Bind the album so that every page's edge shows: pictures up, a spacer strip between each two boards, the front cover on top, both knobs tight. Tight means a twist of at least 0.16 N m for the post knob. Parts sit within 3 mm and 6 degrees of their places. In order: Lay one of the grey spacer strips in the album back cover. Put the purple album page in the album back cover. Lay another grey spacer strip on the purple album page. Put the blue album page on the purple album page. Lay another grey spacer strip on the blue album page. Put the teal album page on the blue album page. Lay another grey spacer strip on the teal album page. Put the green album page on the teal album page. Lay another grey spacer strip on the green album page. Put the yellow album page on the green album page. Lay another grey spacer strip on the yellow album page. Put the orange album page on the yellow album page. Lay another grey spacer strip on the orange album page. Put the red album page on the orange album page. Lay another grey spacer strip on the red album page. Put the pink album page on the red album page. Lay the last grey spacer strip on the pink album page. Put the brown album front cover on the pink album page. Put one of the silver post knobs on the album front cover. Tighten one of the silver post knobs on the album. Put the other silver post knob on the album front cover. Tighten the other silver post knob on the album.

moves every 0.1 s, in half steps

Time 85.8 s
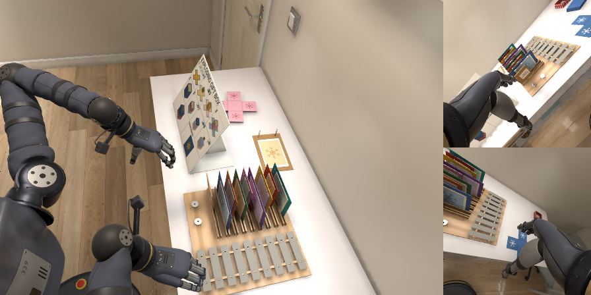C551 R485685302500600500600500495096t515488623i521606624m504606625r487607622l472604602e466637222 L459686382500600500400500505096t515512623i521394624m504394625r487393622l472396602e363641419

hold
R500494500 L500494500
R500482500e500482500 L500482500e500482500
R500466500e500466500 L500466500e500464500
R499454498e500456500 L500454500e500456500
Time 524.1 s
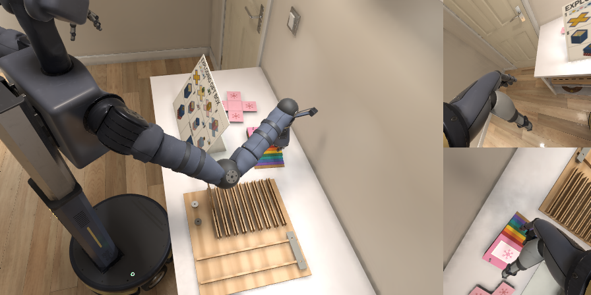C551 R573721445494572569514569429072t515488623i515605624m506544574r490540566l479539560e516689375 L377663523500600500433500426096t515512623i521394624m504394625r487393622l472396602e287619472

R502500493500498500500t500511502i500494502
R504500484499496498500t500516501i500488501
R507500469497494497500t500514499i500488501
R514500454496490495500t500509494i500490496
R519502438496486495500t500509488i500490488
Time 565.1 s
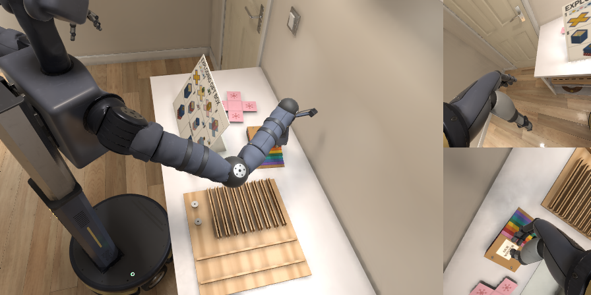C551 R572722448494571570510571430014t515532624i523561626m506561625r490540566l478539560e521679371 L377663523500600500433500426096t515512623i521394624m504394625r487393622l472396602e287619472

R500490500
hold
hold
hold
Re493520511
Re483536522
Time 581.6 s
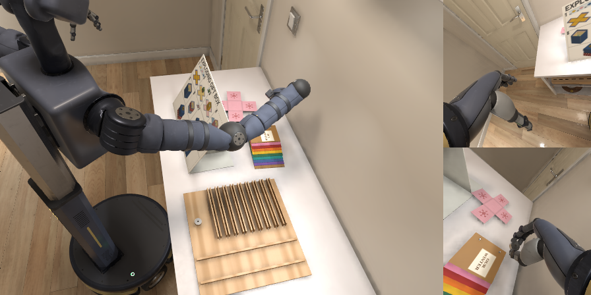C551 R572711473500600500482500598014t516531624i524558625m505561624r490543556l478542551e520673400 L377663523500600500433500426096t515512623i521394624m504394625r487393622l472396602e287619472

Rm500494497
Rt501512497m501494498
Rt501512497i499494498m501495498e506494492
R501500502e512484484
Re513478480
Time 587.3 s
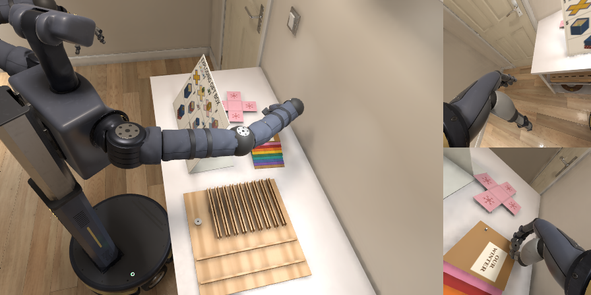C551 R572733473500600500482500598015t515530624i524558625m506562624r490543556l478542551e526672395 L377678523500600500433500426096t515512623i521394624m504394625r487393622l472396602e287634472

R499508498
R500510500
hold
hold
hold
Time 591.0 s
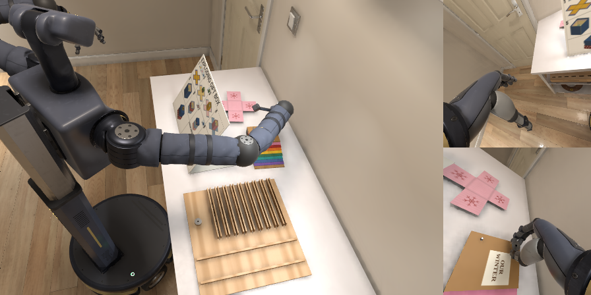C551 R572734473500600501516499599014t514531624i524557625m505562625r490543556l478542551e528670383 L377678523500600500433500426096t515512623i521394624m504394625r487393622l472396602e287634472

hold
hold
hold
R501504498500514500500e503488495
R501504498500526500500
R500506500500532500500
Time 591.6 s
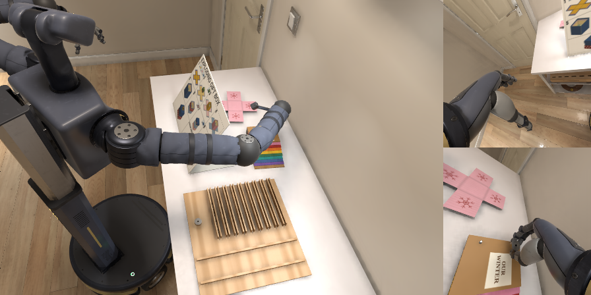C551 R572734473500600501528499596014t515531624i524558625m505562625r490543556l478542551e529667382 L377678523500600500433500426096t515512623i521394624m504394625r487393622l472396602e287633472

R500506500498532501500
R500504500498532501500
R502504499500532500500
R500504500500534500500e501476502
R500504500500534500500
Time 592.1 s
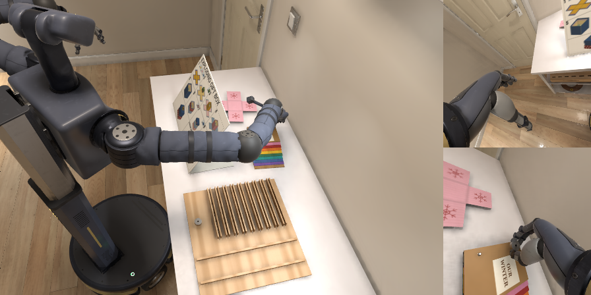C551 R572734473500600500555500583014t515531624i524558625m505562625r490543556l478542551e529662382 L377678523500600500433500426096t515512623i521394624m504394625r487393622l472396602e287633472

R500506500500532500500
R500506500498530501500
R500504500498520501500
hold
hold
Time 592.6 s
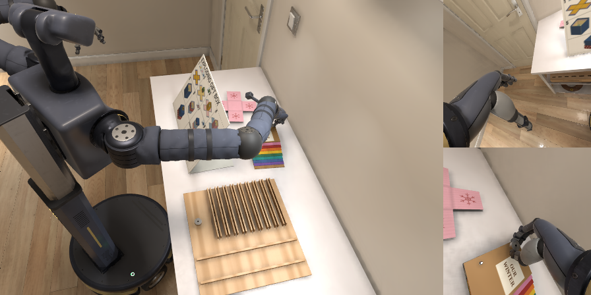C551 R572734473500600500569500573014t515531624i524558625m505562625r490543556l478542551e529660383 L377678523500600500433500426096t515512623i521394624m504394625r487393622l472396602e287634472

Ri497490496m501492497
R499506498500502500500
R499504498500514500500
R499504498500526500500
R500504500500532500500
R500504500500532500500e499494519
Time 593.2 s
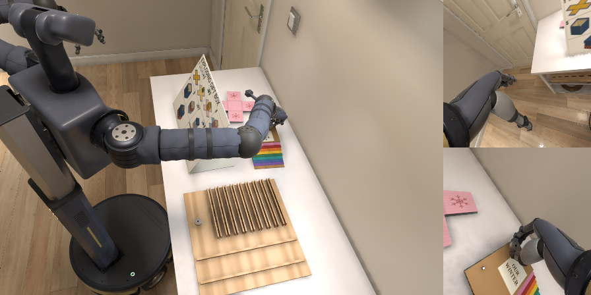C551 R572734473501600500579499561014t515531624i523558625m506562625r490543556l478542551e529660384 L377678523500600500433500426096t515512623i521394624m504394625r487393622l472396602e287634472

R500504500499532502500
R500504500499532502500
R500506500500534500500
R500504500500534500500
R500504500500532500500
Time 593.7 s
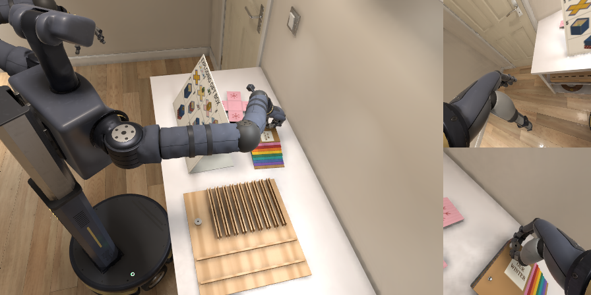C551 R572734473500600500593500536014t515531624i523558625m506562625r490543556l478542551e528659390 L377678523500600500433500426096t515512623i521394624m504394625r487393622l472396602e287634472

R500506500498530501500
R500504500498520501500
hold
hold
Rt502514496i499493498m500494498
Rt501505499i500498499m500498499
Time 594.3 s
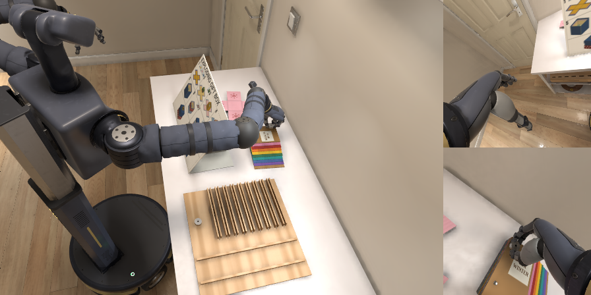C551 R572734473500600500598500522015t515530624i524558625m506562625r490543556l478542551e528660393 L377678523500600500433500426096t515512623i521394624m504394625r487393622l472396602e287634472

Rt500499500i500501500m500501500
Rt500498500i499502500m500502500
Rt500497500i499503500m500503500
Rt500496500i500504500m500504500
Rt500490500i500514500m500511500r500500503l500499504
Rt500492500i500515500m500509500r500499503l500499503
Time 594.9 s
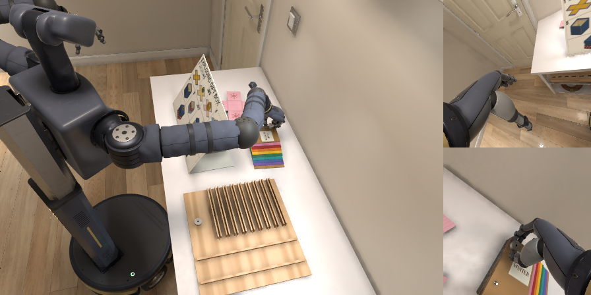C551 R572735473500600500598500522028t515524624i524566625m506569625r490543556l478541551e528660393 L377678523500600500433500426096t515512623i521394624m504394625r487393622l472396602e287634472

R500500500t500495500i500510500r500498507l501498506
Ri500502500r500499503l500500503
R500500500500498500500r500500502l500500503
R500498500500484500500r500500502l500500502
R500496500502470499500e506492477
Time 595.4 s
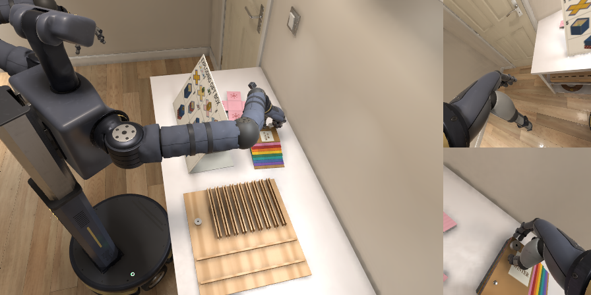C551 R572735473500600499596500526041t515519624i523575625m506575625r490541562l478540557e528660392 L377678523500600500433500426096t515512623i521394624m504394625r487393622l472396602e287634472

R499498498502464499500r500500502
R499498498500462500500r500500502l500500501
R500498500500462500500r500500502
R501498502500462500500
R500500500500464500500r500499501l501499501
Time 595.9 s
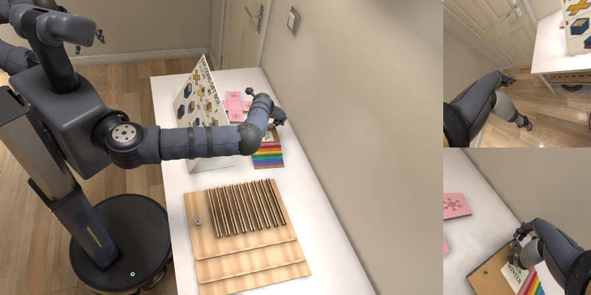C551 R572734473500600500582500558041t515519624i523575625m506575625r490541565l478540559e529660386 L377678523500600500433500426096t515512623i521394624m504394625r487393622l472396602e287634472

R501500498501464502500
R501500498501462502500
R500500500500462500500
R500502500500462500500e500504494
R500502500500462500500
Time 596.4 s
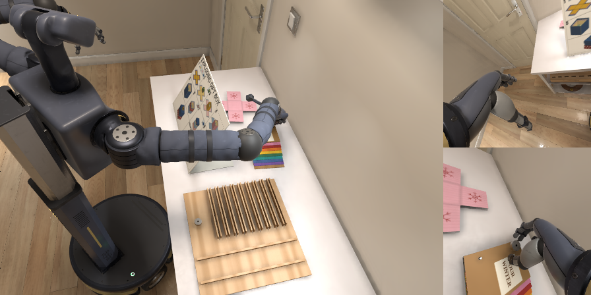C551 R572735473500600499557501582041t515519624i523575625m506575625r490540566l479539560e529661382 L377678523500600500433500426096t515512623i521394624m504394625r487393622l472396602e287634472

R502498499502462499500
R500500500500462500500
R499500498500462500500
R500500500500462500500
R500500500500462500500
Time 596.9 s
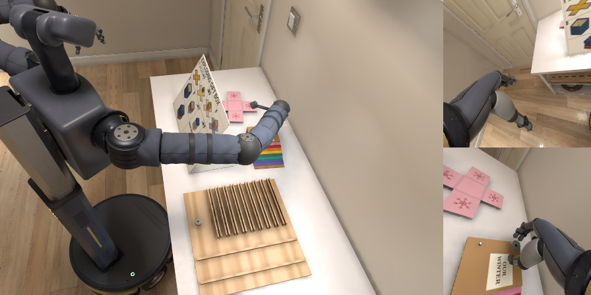C551 R572734473500600500526500597041t515519624i523575625m506575625r490540566l479539560e529667383 L377678523500600500433500426096t515512623i521394624m504394625r487393622l472396602e287634472

R500500500500462500500
R500500500500462500500
R500500500500462500500
R500502500500462500500
R502502499499462498500
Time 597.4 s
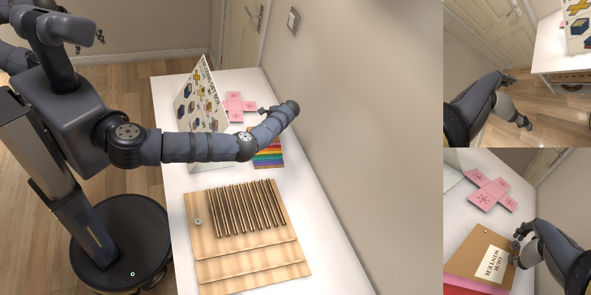C551 R572734473500600500491500600041t515519624i523575625m506575625r490540566l479539560e527672390 L377678523500600500433500426096t515512623i521394624m504394625r487393622l472396602e287634472

R502500499499462498500
R500500500500466500500
R498500501500478500500
hold
hold
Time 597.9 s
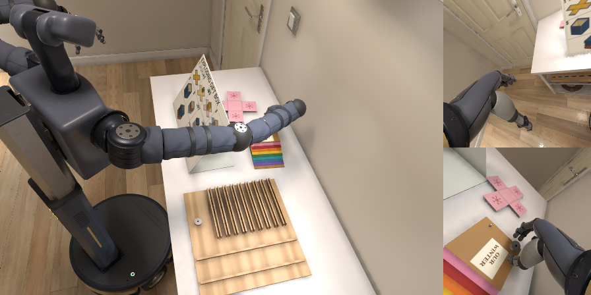C551 R572735473500600500468500595041t515519624i523575625m506575625r490540566l479539560e525674400 L377678523500600500433500426096t515512623i521394624m504394625r487393622l472396602e287634472

hold
Rt500505500i500496500m500496500
R500498500
Ri500496500m500496500
Rt500504500i500496500m500496500
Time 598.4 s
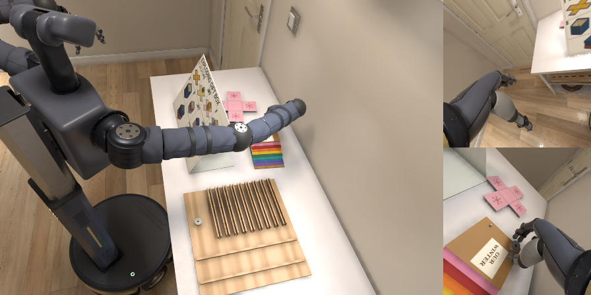C551 R572734473500600500468500595032t515524624i523571625m506571625r490540566l479539560e525673400 L377678523500600500433500426096t515512623i521394624m504394625r487393622l472396602e287634472

Ri500496500m500496500
Rt500504500i500496500m500496500
Rt500504500i500496500m500496500
Rt500504500i500496500m500496500
Rt500504500i500496500m500496500
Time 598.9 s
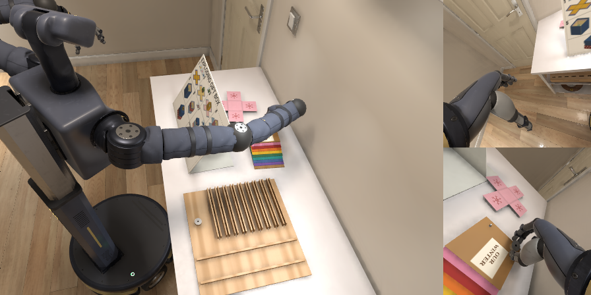C551 R572734473500600500468500595022t515529624i524565625m506565625r490540566l479539560e525673400 L377678523500600500433500426096t515512623i521394624m504394625r487393622l472396602e287634472

Rt500499500i500501500m500498500
Rt501507498i500497499m500497499r500500499l500500499
R500500500500502500500t502516495i499493498m500494497r500500497l500500497
R500502500500514500500t502518494i499491497m500493496l501500497e508492477
R500500500500524500500t501513496i499494498m500495498r500500497
R499500498500530500500t501514496i499493498m500494498r500500497l501501497
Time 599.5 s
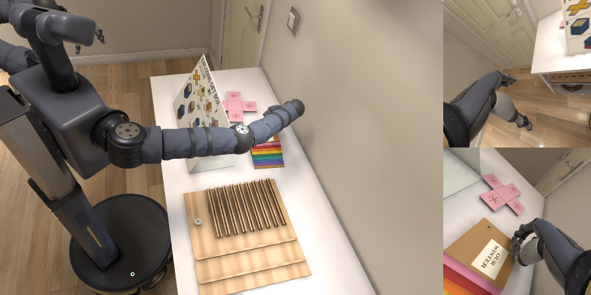C551 R572734473500600500477500597017t515531624i524563625m506563624r490540563l479539557e526672396 L377678523500600500433500426096t515512623i521394624m504394625r487393622l472396602e287634472

R499502498500530500500t502514496
R500502500502530499500m500493498r500500497l500500498
R500502500502530499500t503515495i498492498m500492497r500501497l500500498
R500502500500530500500t503518495i498491498m500492497l500500498
R500504500500530500500t503519494i498490497m500491496r500501498
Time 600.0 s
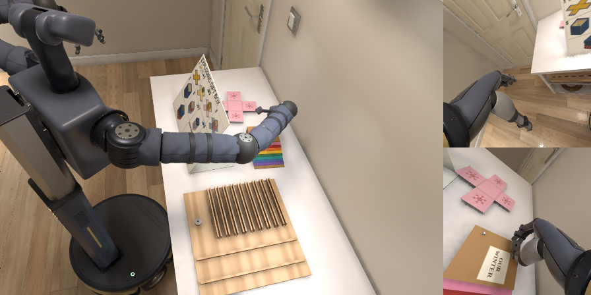C551 R572734473500600500505500600017t514531624i524563625m506563625r490540558l479540553e528670386 L377678523500600500433500426096t515512623i521394624m504394625r487393622l472396602e287634472

R500504500500530500500r500501498l500501499
R500504500501528502500l500501499e505480488
Rr499501499
hold
Rt504519494r499501499l500501499
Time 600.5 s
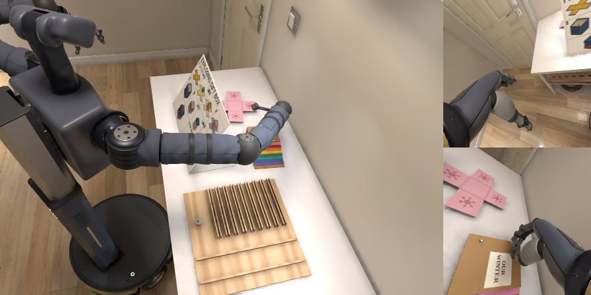C551 R572735473500600501523499597017t514531624i524563625m506563624r490542557l479541552e529667383 L377678523500600500433500426096t515512623i521394624m504394625r487393622l472396602e287635472

hold
hold
R500504500498512499500
R500504500498526499500
R500504500500530500500
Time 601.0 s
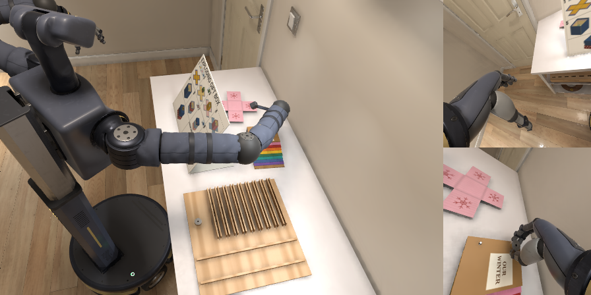C551 R572735473500600500532500595017t515531624i524563625m506563624r489542556l478542551e529665382 L377678523500600500433500426096t515512623i521394624m504394625r487393622l472396602e287635472

R500504500500530500500
R500504500500530500500
R500502500500530500500
R500502500498530501500
R502504499498530501500
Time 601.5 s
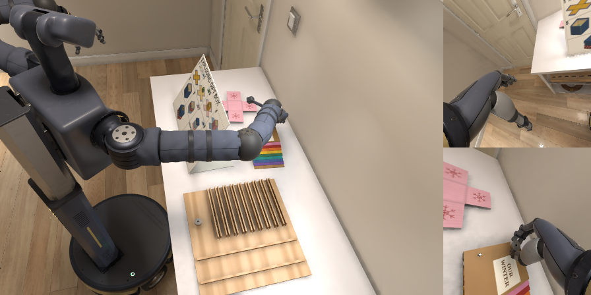C551 R572735473500600500556500583017t515531624i524563625m506563624r489542556l478542551e529660382 L377678523500600500433500426096t515512623i521394624m504394625r487393622l472396602e287635472

R502504499500532500500
R500502500500530500500
R500502500498518501500
hold
hold
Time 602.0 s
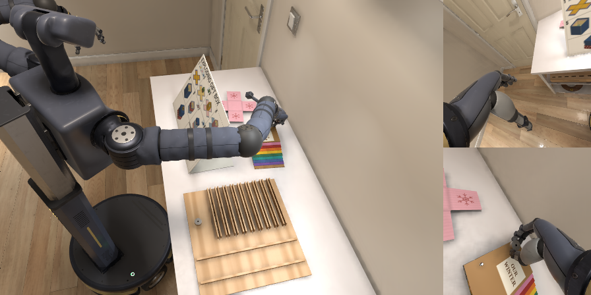C551 R572735473500600500571500570017t515531624i524563625m506563624r489542556l478542551e529659384 L377678523500600500433500426096t515512623i521394624m504394625r487393622l472396602e287635472

hold
hold
R500502500500512500500e500492508
R500502500500524500500
R500504500500530500500
R500502500500532500500
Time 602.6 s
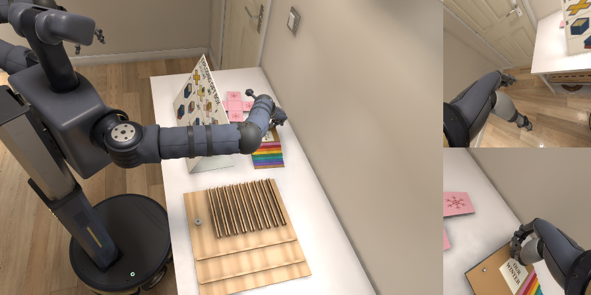C551 R572735473500600501582500557017t515531624i524563625m506563624r489542556l478542551e529658386 L377678523500600500433500426096t515512623i521394624m504394625r487393622l472396602e287633472

R500502500500532500500
R500502500498530501500
R500502500498530501500
R500504500500530500500
R500504500500530500500t503519493m500492497r500501500e495496526 Le502500499
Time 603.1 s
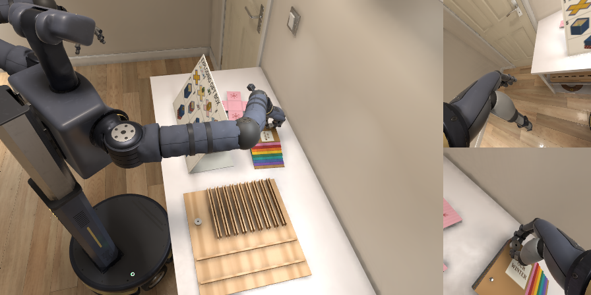C551 R572735473500600501595500532017t515531624i524563625m506563624r489542556l478542551e528658390 L377678523500600500433500426096t515512623i521394624m504394625r487393622l472396602e287633472

R500504500498528501500
R500504500498518501500
hold
hold
Rt502514495i498492497m500494498
Rt501505499i499497499m500498499
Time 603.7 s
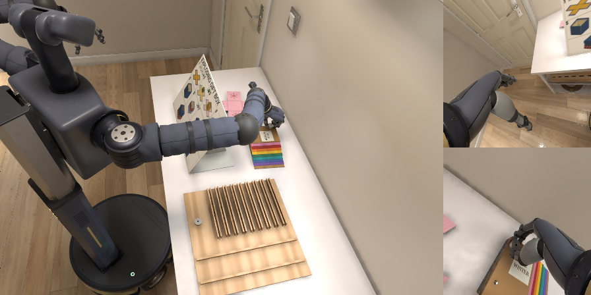C551 R572735473500600500598500522017t515531624i524563625m506563624r490543556l478542551e527657394 L377678523500600500433500426096t515512623i521394624m504394625r487393622l472396602e287633472

Rt500499500i500501500m500501500
R500502500t500498500i500502500m500502500
Rt500497500i500503500m500503500
Rt500496500i500504500m500504500
Rt500491500i500509500m500510500r500498503l500499504
Ri500507500m500508500r501497504l500499503
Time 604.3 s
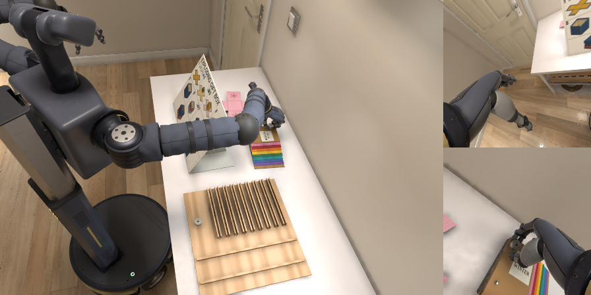C551 R572735473500600500598500522029t515525624i524570625m506569624r490542557l478541552e527657394 L377678523500600500433500426096t515512623i521394624m504394625r487393622l472396602e287633472

Rm500505500r500498506l501498506
Rm500501501l500499503
R500500500500498500500t500499501l500500503
R500498500500484500500r500500502l500500502
R500496500500470500500r500500502
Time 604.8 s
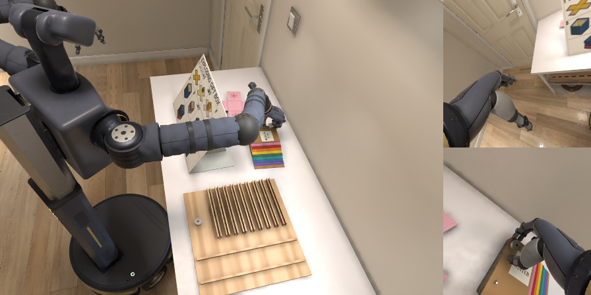C551 R572735473500600500596500526040t515519624i524574625m506574625r490540563l478540557e528657393 L377678523500600500433500426096t515512623i521394624m504394625r487393622l472396602e287633472

R500494500502464499500r500500502
R500496500502462499500r500500502l501500501
R500498500500462500500
R500500500500462500500
R500500500500464500500
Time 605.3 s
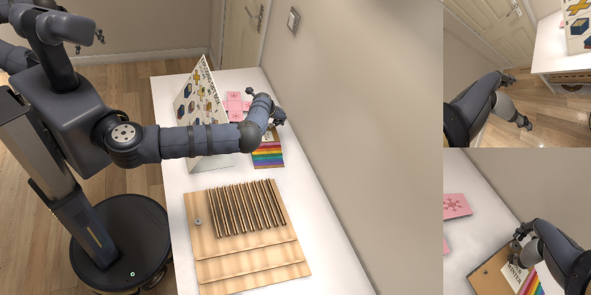C551 R572734473500600500582500558040t515519625i524574625m506574625r490540566l479540559e529658386 L377678523500600500433500426096t515512623i521394624m504394625r487393622l472396602e287633472

R501500498500464500500e500498485
R499498498501462502500
R500498500500462500500
R501500498500462500500
R501500498500462500500
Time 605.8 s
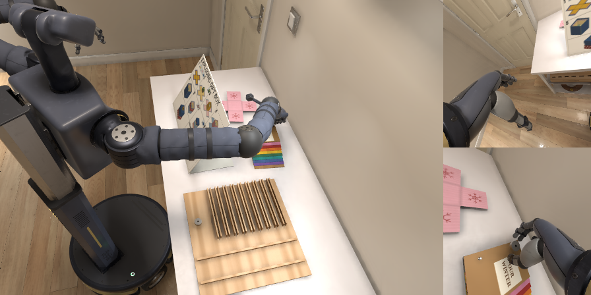C551 R572734473500600500557500582040t515519625i524574625m506574625r490540566l479540559e529659383 L377678523500600500433500426096t515512623i521394624m504394625r487393622l472396602e287633472

R502500499500462500500
R500500500500462500500
R500502500500462500500
R499502498500462500500
R500502500500462500500
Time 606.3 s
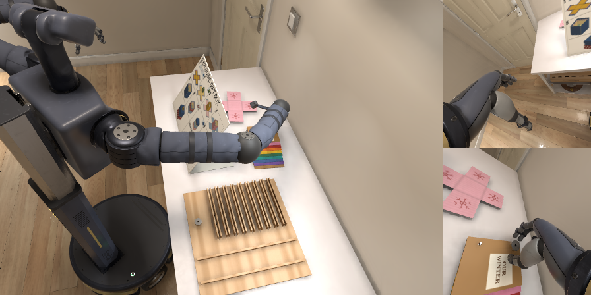C551 R572734473500600500526500597040t515519625i524574625m506574625r490540566l479540559e529666383 L377678523500600500433500426096t515512623i521394624m504394625r487393622l472396602e287633472

R500500500500462500500
R500500500500462500500
R500500500500462500500
R500500500500462500500
R502500499500462500500
